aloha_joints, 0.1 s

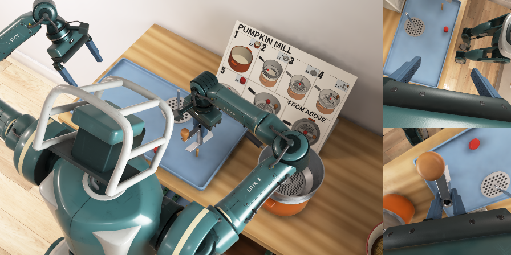R joints 104 16 -99 98 -77 83 91, 419 -7 156, 0 0 -100, 21 98 0, 20. L joints 118 90 -89 114 -52 99 129, 323 332 286, 4 -50 -87, -100 -8 0, 109. Torso joints 395. Base. Camera -339 -432 1393, 50 30 -82, 56 -83 3
[2.053, 1.572, -1.547, 1.993, -0.907, 1.720, 2.258, 0.99, 1.823, 0.286, -1.724, 1.703, -1.344, 1.457, 1.594, 0.18, 0.395, 0.000, 0.000, 0.000]

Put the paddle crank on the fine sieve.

[2.053, 1.573, -1.547, 1.994, -0.907, 1.719, 2.258, 0.99, 1.872, 0.305, -1.662, 1.691, -1.287, 1.534, 1.416, 0.00, 0.395, 0.000, 0.000, 0.000]
